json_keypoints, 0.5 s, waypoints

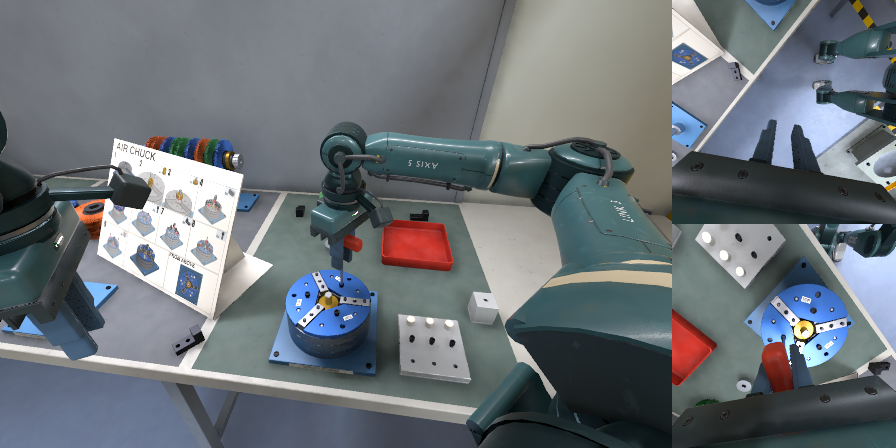R 432 -318 151, 0 1 -100, -24 97 1, 17. L 399 30 259, 0 0 -100, -96 27 0, 22. Base. Head -37 34. Camera 100 -53 518, 66 -50 -57, -60 -80 0
{"right": {"points": [431.2, -318.9, 270.8, 436.2, -336.1, 150.7, 427.1, -299.9, 150.9]}, "left": {"points": [399.0, 30.5, 379.4, 379.2, 36.1, 259.4, 419.5, 24.9, 259.5]}, "base": [0.0, 0.0, 0.000], "head": [-0.648, 0.602]}

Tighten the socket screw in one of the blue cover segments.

{"right": {"points": [430.8, -318.6, 266.6, 432.2, -328.1, 146.5, 431.1, -307.7, 146.6]}, "left": {"points": [399.0, 30.5, 379.4, 379.1, 36.1, 259.3, 419.5, 25.0, 259.4]}}
